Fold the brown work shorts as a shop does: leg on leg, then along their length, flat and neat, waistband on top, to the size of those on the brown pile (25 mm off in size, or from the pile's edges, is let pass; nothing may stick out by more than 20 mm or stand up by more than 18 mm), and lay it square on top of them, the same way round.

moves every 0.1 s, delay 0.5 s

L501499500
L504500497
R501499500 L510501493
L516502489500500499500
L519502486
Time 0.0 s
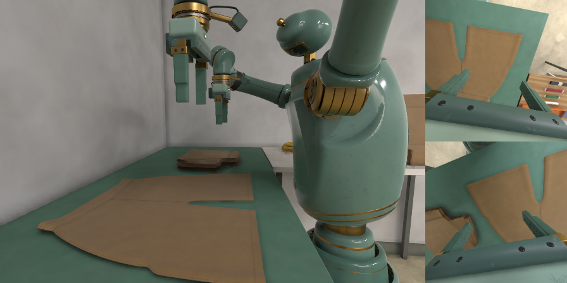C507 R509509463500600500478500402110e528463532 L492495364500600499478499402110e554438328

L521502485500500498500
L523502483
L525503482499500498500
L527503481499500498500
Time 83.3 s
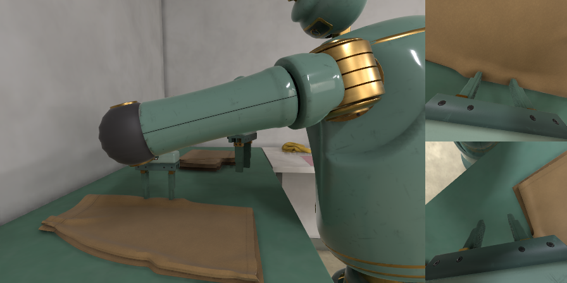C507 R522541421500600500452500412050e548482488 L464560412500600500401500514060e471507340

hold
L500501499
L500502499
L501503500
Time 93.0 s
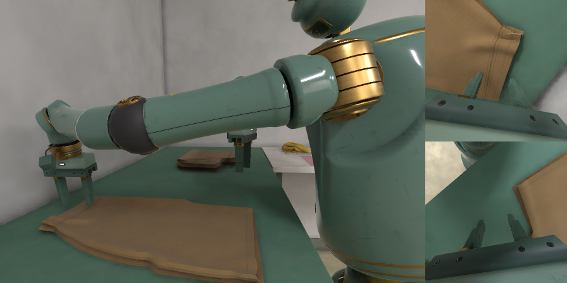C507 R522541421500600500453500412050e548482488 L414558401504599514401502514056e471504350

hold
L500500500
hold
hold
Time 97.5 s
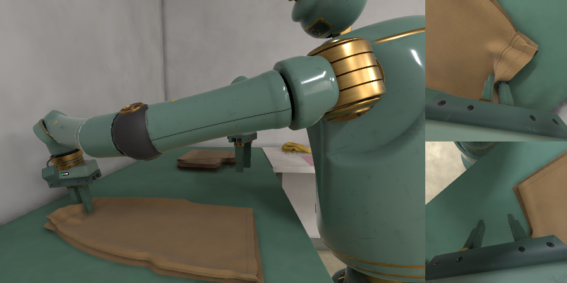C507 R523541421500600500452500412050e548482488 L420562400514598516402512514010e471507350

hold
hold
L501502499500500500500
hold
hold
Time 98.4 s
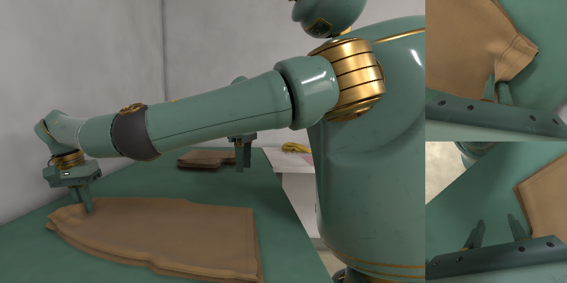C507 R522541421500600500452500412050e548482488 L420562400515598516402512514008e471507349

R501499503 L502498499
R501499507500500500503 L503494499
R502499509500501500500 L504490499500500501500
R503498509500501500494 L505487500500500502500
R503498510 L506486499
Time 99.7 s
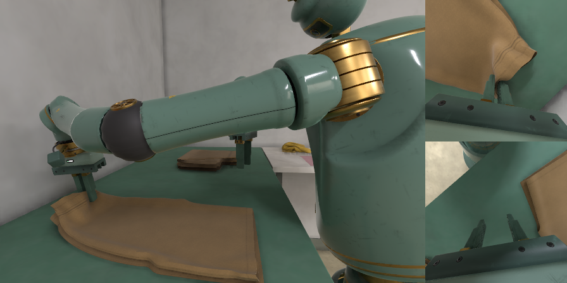C507 R524540429500600500451499413043e554481496 L423553399511598516401509515008e471505341

R504497517 L512480498
R504497517500501500500 L512480498500501501500
R504498517500501500496 L512481498500500502500
R504498516500501499500 L513482499500500503500
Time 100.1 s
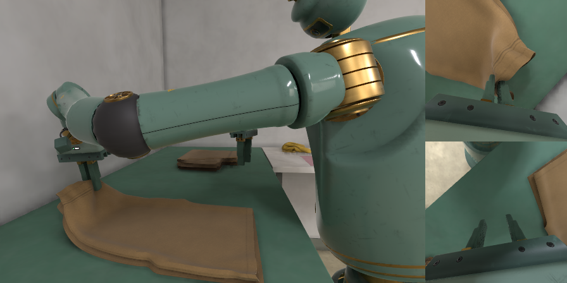C507 R526539436499600499450499413040e559480501 L427545399509598516401506514008e470502336

R504497516500501499500 L513482498500500503500
R504497516 L512482498501500502500
R504498515500501500497 L512483498501500502500
R503498514 L512484499500501503500
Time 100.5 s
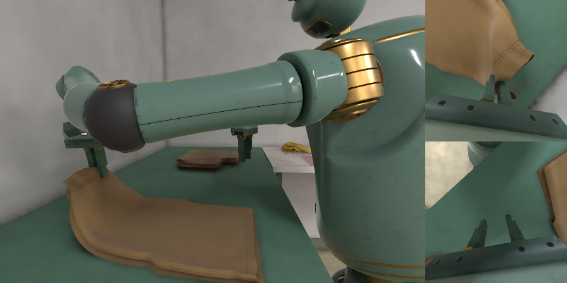C507 R527538443499600500449499414036e565479506 L432537398506598516401504515008e470498331

R503498513501501500500 L511485499500500503500
R503498513 L511486499500500502500
R503498512500501500500 L511486498500500502500
R503498511500501500500 L510488498501500502500
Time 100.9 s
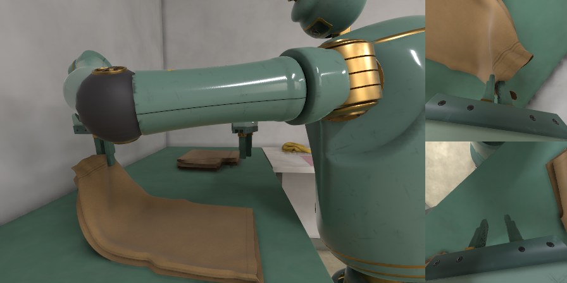C507 R529537450500600499448500415033e571478510 L437529397502599517401499514008e471495327

R503498510500501500497 L509489499501500502500
R502498509 L508490499500500502500
R502499508 L507492499
L505495499
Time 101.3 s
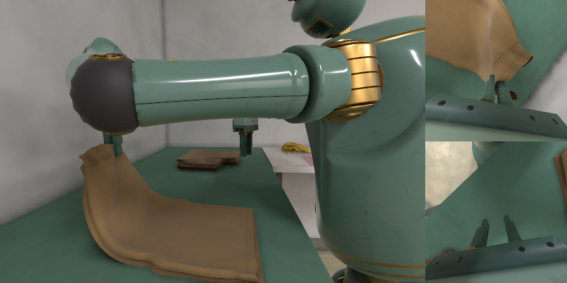C507 R530537456500600500447500415033e576477513 L442523397498598517401495514008e471492324

R501499501
hold
L500499500
hold
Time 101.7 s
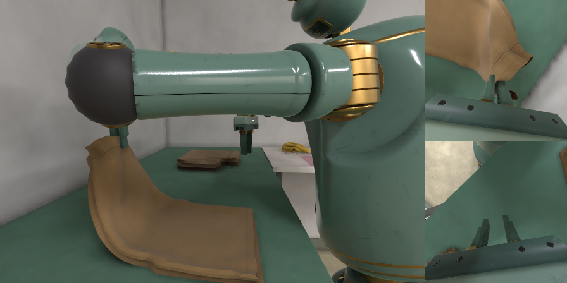C507 R531536460500600500446500416030e579477515 L446519396494598518401492514008e472490322

hold
hold
hold
hold
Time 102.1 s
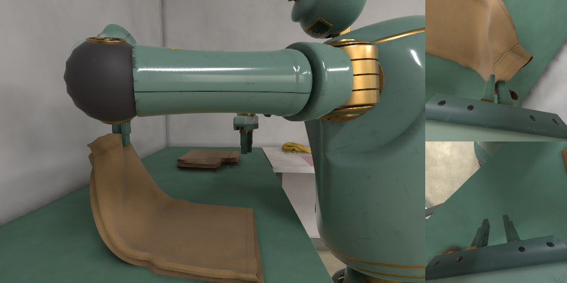C507 R531536461500600500446500416030e580477515 L446518396495598518401492514008e472490322

B495498500
B485493500
B473488500
B461482500
B452478500
L502498500500500501500 B447476501
B444475501
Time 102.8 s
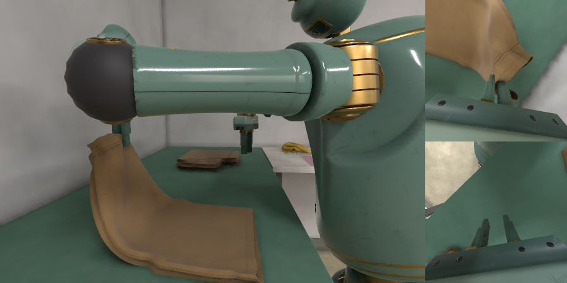C507 R532536461501600500446500416030e583477514 L447519396495598518401492514008e475490322

B443475500
B448477500
B454479500
B464484500
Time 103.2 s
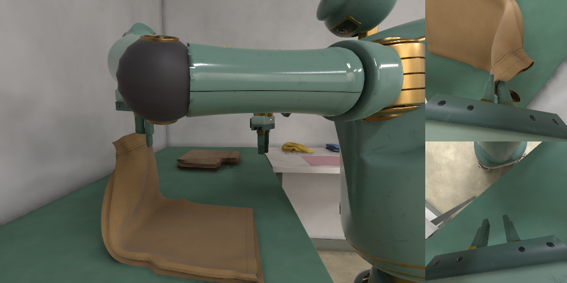C507 R552536458500600500446500416030e603477511 L467518393495598518401492514008e496489318

B476489500
B488494500
hold
hold
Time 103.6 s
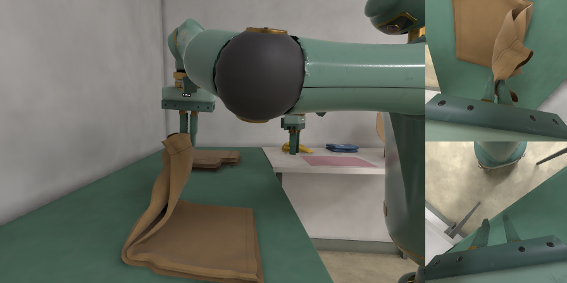C507 R577536454500600500446500416030e628477507 L492518389494598518401491514008e520490314

hold
hold
hold
hold
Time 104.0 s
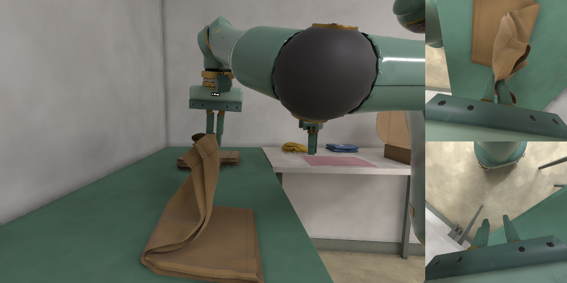C507 R587536453500600500446500416030e635477506 L502518387494598518401491514008e527490313

hold
hold
hold
hold
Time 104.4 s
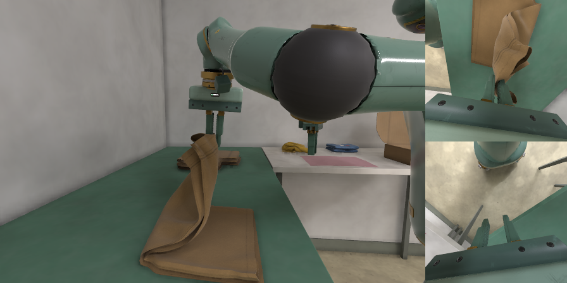C507 R587536453500600500446500416030e635477506 L502518387494598518401492514008e527490313

hold
hold
hold
hold
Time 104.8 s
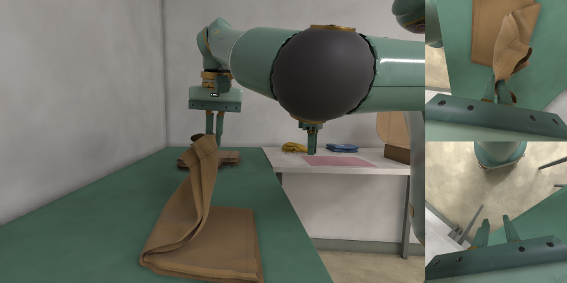C507 R586536453500600500446500416030e635477506 L501518387494598518401492514008e527490313

hold
hold
hold
L499499501 B498500500
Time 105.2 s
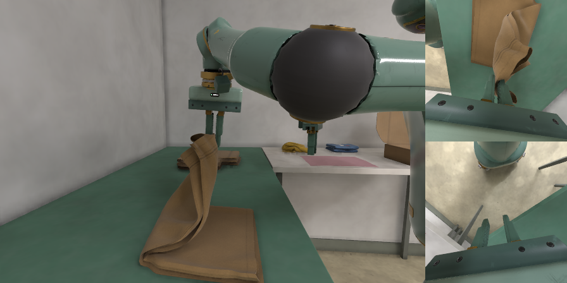C507 R586536453500600500446500416030e635477506 L501518387494598518401492514008e527490313

L495499502 B495499500
L493498503 B492499500
L492498504 B489499500
L491499504 B488498500
L490499504 B488498500
L491499505 B489499500
L494499503 B492499500
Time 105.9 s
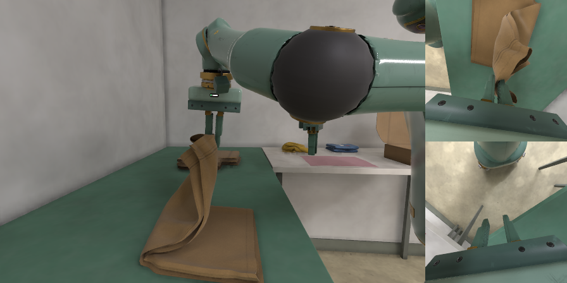C507 R588536452500600500446500416030e636477505 L501519388494598518401492514008e528490314

L497499501
L499499502
L500500503 B499500502
L501499504500501500500 B499500504
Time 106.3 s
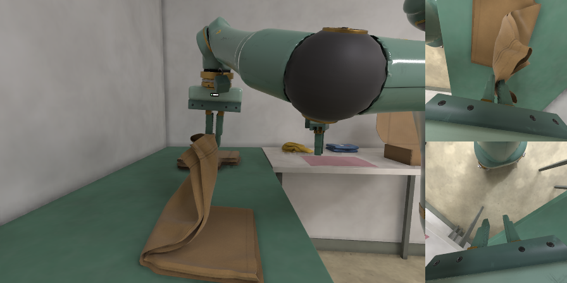C507 R592536450500600500446500416030e641477503 L501518388495598517401492514008e532490316

L502498506 B500500506
L501499510500502501500 B500500508
L501500512500502501500 B500500510
L503499513500502500500 B500500512
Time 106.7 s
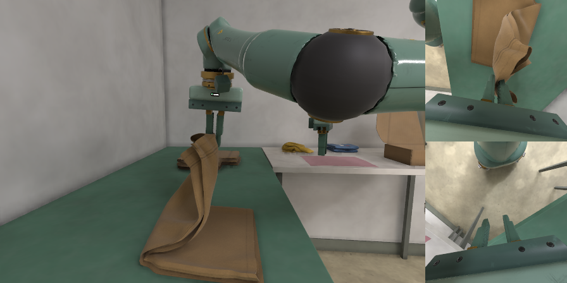C507 R593536449500600500446500416030e642477503 L501518388494598518401492514008e533490316

L503498515500503500500 B500500514
L503499517500504500500 B500500515
L503499519501503500500 B500500516
L503499521501503501500 B500500518
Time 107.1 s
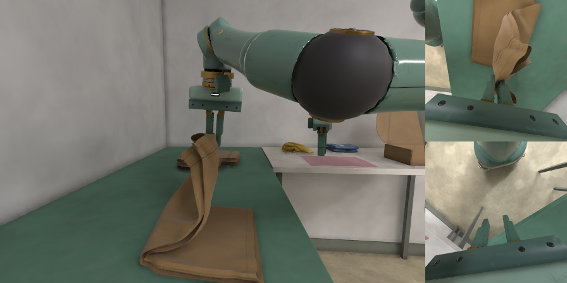C507 R592536448500600500448500415030e639477502 L501519388494598517401491514008e533490316

L503498522500504501500 B500500520
L504499523500504500500 B500500521
L504499524500504500500 B500500522
L504499525500505501500 B500500523
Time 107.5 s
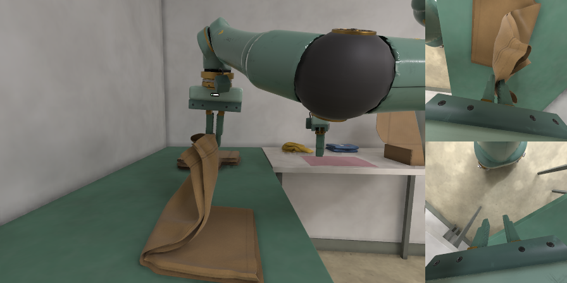C507 R589536445500600500451500413030e634477501 L501519388494598517401492515008e534489317

L504498526500505501500 B500500523
L504499527501505500500 B500500523
L504499527501504500500 B500500524
L504499527500505501500 B500500525
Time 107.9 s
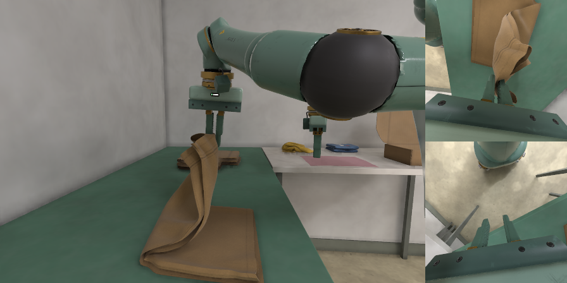C507 R585536440500600500456500410030e626477499 L502518388494598518401492514008e536489318

L504498527500505501500 B500500524
L504499527500505501500 B500500524
L504499527500504501500 B500500524
L504499527501504500500 B500500524
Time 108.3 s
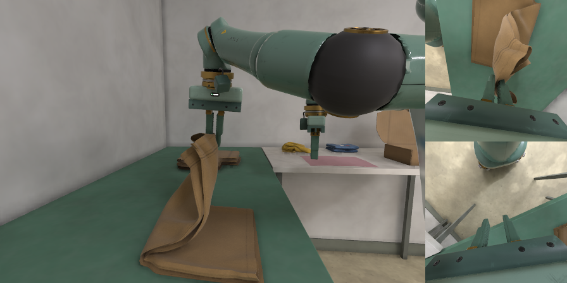C507 R579536434500600500463500407030e615477495 L501519388495598518401492514008e540488319

L504498526501504500500 B500500523
L504498524500505501500 B500500521
L504499523500504501500 B500500520
L504499521500504500500 B500500519
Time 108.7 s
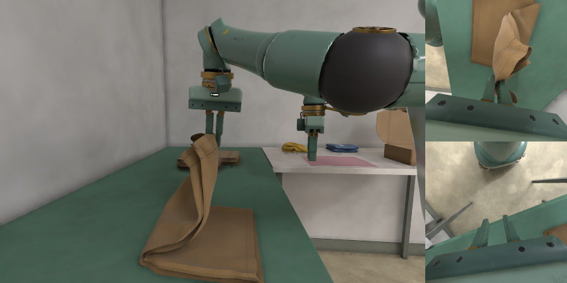C507 R575536427500600500470500405030e606477491 L501519388494598517401492514008e543487321

L503499520500504500500 B500500519
L503499519500503501500 B500500517
L503499517500503501500 B500500515
L502498515 B501500513
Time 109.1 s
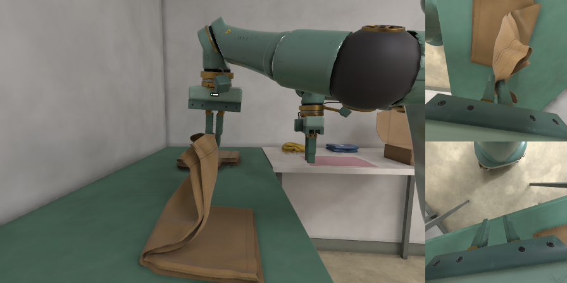C507 R571536421500600500476500403030e598477487 L501518388494598518401492514008e547486323

L502498513501502501500 B500500511
L502499511 B500500510
L502499508500502500500 B500500508
L501499506 B500500506
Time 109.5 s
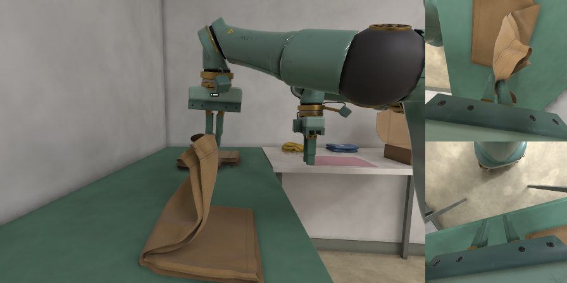C507 R568536416500600500481500402030e593477484 L501519387494598517401492514008e550486325

L501499504 B500500504
hold
L501499500
hold
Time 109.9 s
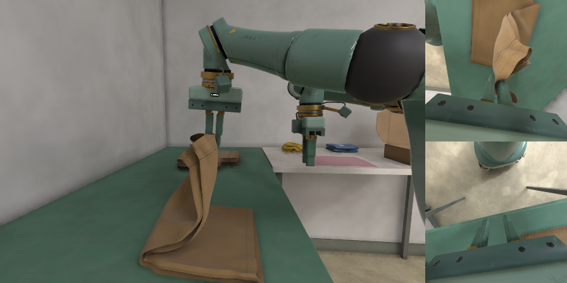C507 R566536413500600500485500401030e588477481 L501518387494598518401491514008e552484327

hold
hold
hold
hold
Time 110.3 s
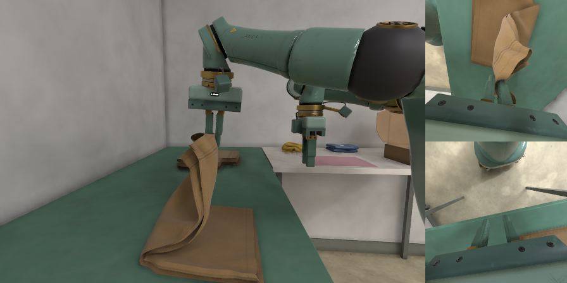C507 R566536412500600500486500401030e587477481 L501518387494598518401492514008e553484327

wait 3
R500499505 L502501500500500502500
R500498511 L503503500500500504500
R500497516 L504504500500500505500
R499496518 L504504500500500505500
R498496521 L505506500501500505500
R498496523 L505507499501500506500
R499496524 L505507499500500507500
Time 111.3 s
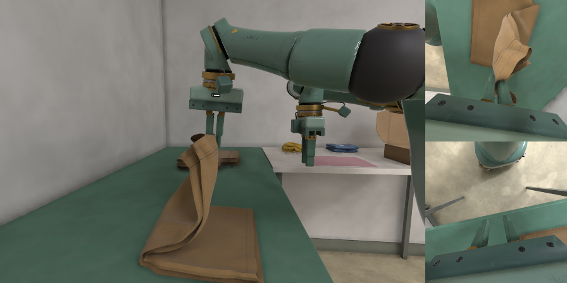C507 R566536414500600500486500401030e589477482 L502519387491598518402489514008e553486325

R499496525 L506507500500500507500
R498496526 L506507500501500507500
R498496526 L507509499501500507500
R498496524 L507509499500500508500
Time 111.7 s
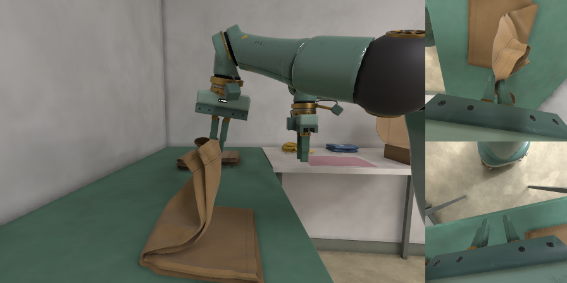C507 R565535422500600500486500401030e594476487 L503522387485597519403482513007e552489321

R498496523 L507509500500500509500
R498496522 L507509500500500509500
R499496519 L508510500501501509500
R499497516 L508510499501500509500
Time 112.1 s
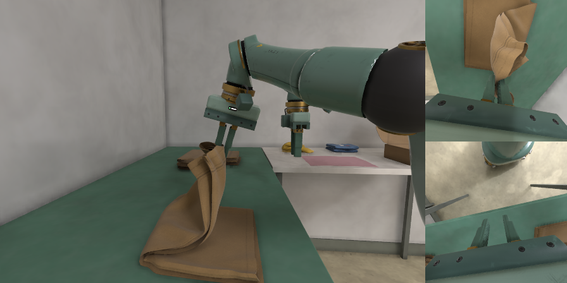C507 R564533434500600499486499401030e604475495 L506526387473594520405470513007e552494314

R499497513 L508511499500500509500
R500498508 L508511499500500510500
L508511499500500510500
L508510499500499510500
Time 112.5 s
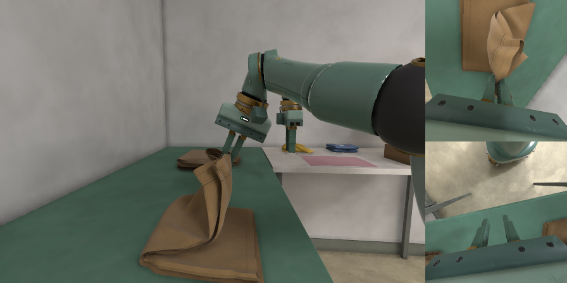C507 R564531444500600499486500401030e610475499 L509530387461590520410458513007e552499309

L508510499500499509500
L509511499500499509500
L508511499500499510500
L508510499500499510500
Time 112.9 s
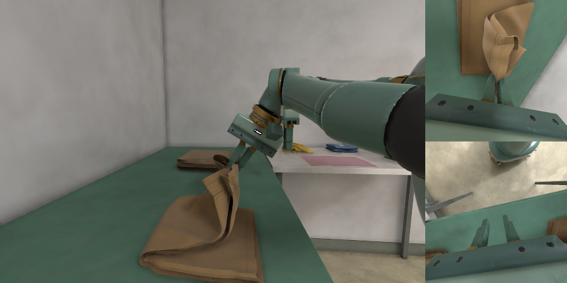C507 R564531448500600500486500401030e613475500 L512535386448583521417445512007e553505305

L509511499500499509500
L509511499500499509500
L509511498500500509500
L509511498500500509500
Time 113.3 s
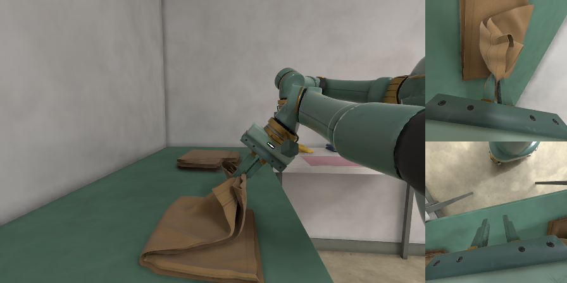C507 R564531448500600500486500401030e613475500 L515540386437575521426434511007e555510303

L510511499500499508500
L511512500500499507500
L510512499500499507500
L510512498500499507500
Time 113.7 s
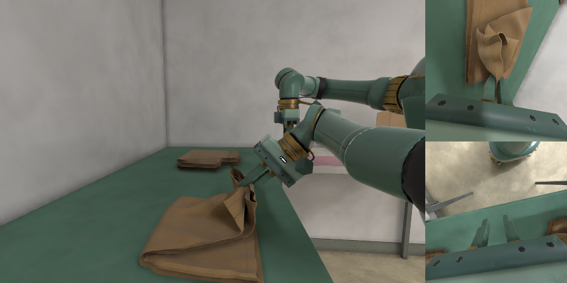C507 R564531448500600500486500401030e613475500 L519545386427565520435425510007e557515302

L510511499500499506500
L510511499500499505500
L510510499500499505500
L509509499500499505500
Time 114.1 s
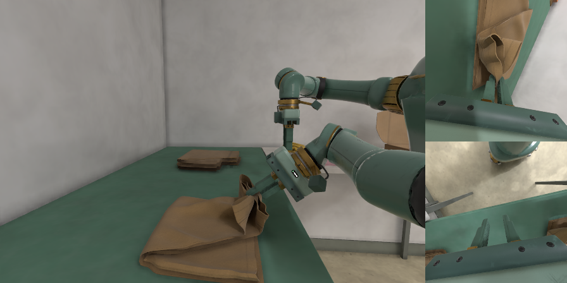C507 R564531448500600500486500401030e613475500 L523550385420557520443418508007e559521302

L508508499500499504500
L505505499
L502501500500500501500
hold
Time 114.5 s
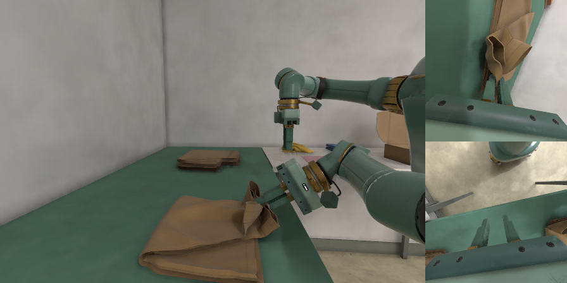C507 R564531448500600500486500401030e613475500 L527555385416550519450414507007e562526303

hold
hold
hold
L500498500500500500508
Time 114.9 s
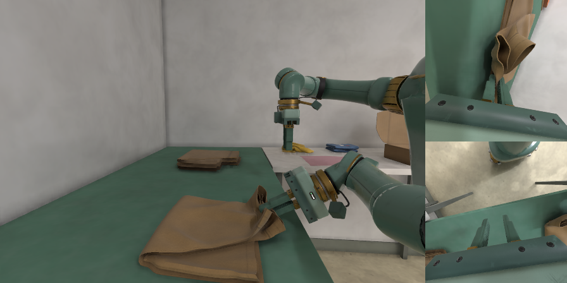C507 R563531448500600500486500401030e613475500 L529557384414547518453412507007e563529303

L499496500500500500519
L498494500
L498494500500500500512e497495500
L498494500e496494500
L497493500500500500512
L497493500
L497494500500500500510
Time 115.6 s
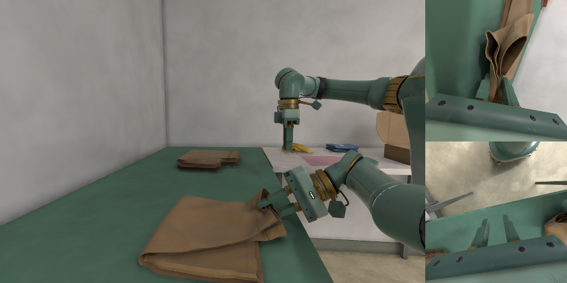C507 R564531448500600500486500401030e613475500 L529556384414547518453412507026e563529303

L498494500
L498494500500500500510
L497494500
L497494500
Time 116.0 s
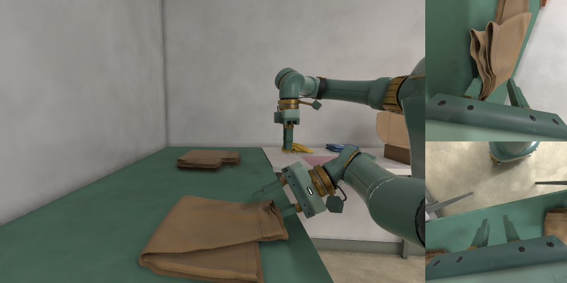C507 R564531448500600500486500401030e613475500 L527553385414547518453412507050e562526303

L499496500
hold
hold
hold
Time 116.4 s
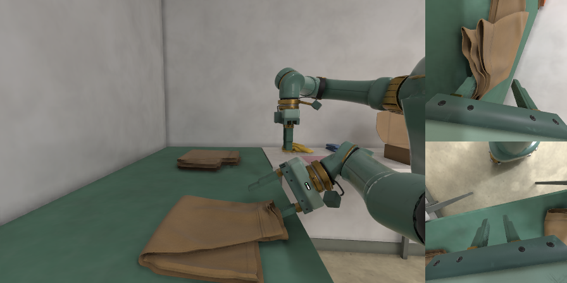C507 R564531448500600500486500401030e613475500 L526551385414547518453412507070e561525303

hold
hold
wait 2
L506500500
L511500499
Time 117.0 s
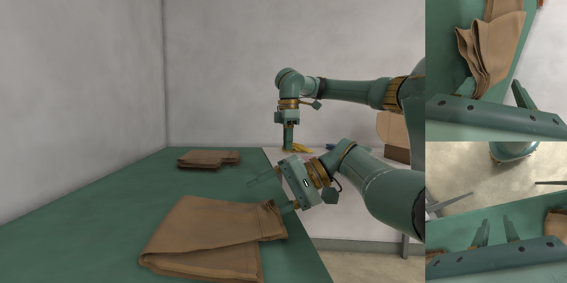C507 R564531448500600500486500401030e613475500 L526550385414547518453412507070e561525303

L514500498
L516501498
L519501498
L521499498500500498500e507511503
L522497498499500496500e507511504
L522497497499500496496e509513505
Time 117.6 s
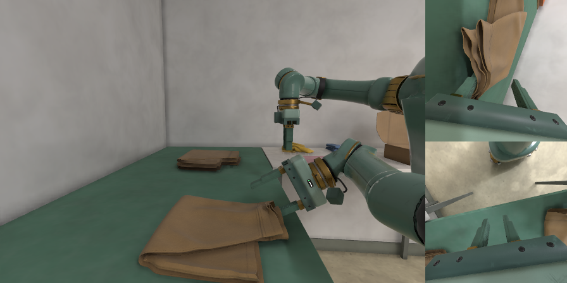C507 R564531448500600500486500401030e613475500 L529550384414547518453412507070e562527303

L515496498499499495500e507511504
L507495499499499493495
L503494500499500491500
L502492500499500491494
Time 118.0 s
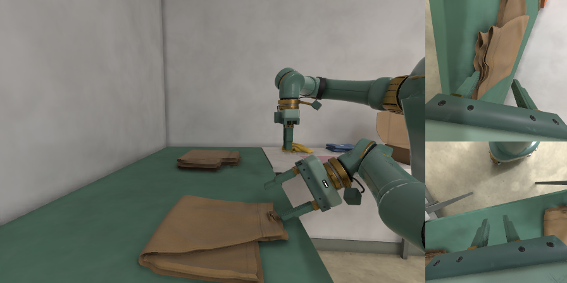C507 R564531448500600500486500401030e613475500 L537550383415549518451413507070e564531304

L502490500499500490500
L502489500499500490494
L502488500499500490500
L502489500499500490494e496495510
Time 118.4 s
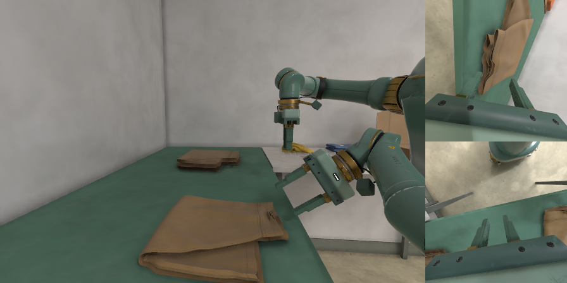C507 R564531448500600500486500401030e613475500 L542548383421559517442419509061e567535306

L502491500498500490500e488484506
L502492499498499490494e482474501
L502495499499499489500e482472498
L502498499499500489495e485473496
